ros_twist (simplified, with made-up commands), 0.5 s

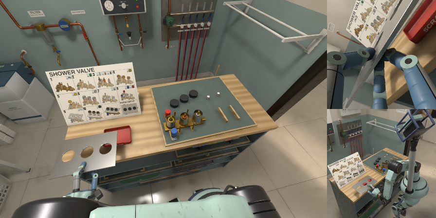R 281 434 110, 99 -11 -1, -1 -1 -100, 3, tips 0 -18 144, 4 -3 145, -4 -2 145. Base. Head -17 52. Camera 44 188 669, 59 -18 -78, -30 -96 0

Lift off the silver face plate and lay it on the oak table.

twist: {linear: {x: 0.043, y: 0.197, z: -0.067}, angular: {x: 0.00, y: 0.01, z: 0.01}}
gripper: {position: 0.037}
thumb: {thumb_x: 0.000, thumb_y: 0.000, thumb_z: 0.000}
index: {index_x: 0.000, index_y: 0.000, index_z: 0.000}
middle: {middle_x: 0.000, middle_y: 0.000, middle_z: 0.000}
cmd_vel: {linear: {x: 0.000, y: 0.000}, angular: {z: 0.000}}
head: {pan: 0.00, tilt: 0.00}
